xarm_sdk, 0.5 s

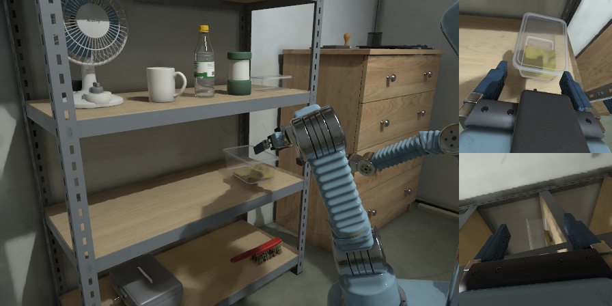R 661 222 510, 58 80 -12, -7 -10 -99, 94. L 473 420 607, 71 48 -51, 56 -83 0, 94. Camera -692 465 942, 95 8 -29, 8 -100 0
right.set_servo_cartesian([661.4, 222.2, 510.0, -97.1, 0.1, -35.9])
right.set_gripper_position(850)
left.set_servo_cartesian([473.0, 420.2, 606.6, -179.6, -59.3, 33.8])
left.set_gripper_position(850)

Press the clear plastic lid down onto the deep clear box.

finish()
